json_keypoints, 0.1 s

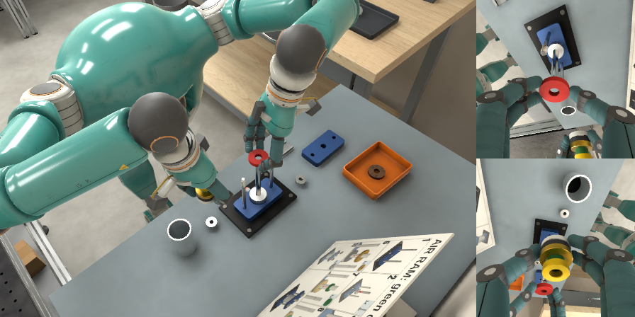R 483 -122 187, -6 23 -97, -97 -26 0, 31, tips 0 -25 146, 12 23 147, -12 23 147. L 484 6 178, -11 -24 -96, 91 -42 0, 32, tips 0 25 145, 12 -24 147, -12 -25 147. Base. Camera 807 -303 749, -48 38 -79, 66 75 -4
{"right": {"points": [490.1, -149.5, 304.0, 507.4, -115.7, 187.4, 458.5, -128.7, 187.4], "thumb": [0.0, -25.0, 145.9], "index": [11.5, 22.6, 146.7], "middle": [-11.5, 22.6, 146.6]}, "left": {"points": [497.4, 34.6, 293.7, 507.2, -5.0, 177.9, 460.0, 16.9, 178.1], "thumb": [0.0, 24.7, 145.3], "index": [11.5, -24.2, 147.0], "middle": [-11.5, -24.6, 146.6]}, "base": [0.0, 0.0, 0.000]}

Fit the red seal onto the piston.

{"right": {"points": [490.2, -149.6, 304.3, 500.2, -117.7, 187.7, 465.8, -126.8, 187.7], "thumb": [0.0, -18.3, 144.3], "index": [11.5, 17.3, 145.5], "middle": [-11.5, 17.3, 145.3]}, "left": {"points": [497.2, 32.6, 288.9, 500.2, -2.8, 172.8, 466.3, 13.0, 173.1], "thumb": [0.0, 18.5, 143.3], "index": [11.5, -17.8, 145.6], "middle": [-11.5, -19.2, 145.5]}, "base": [-0.1, -0.1, -0.001]}
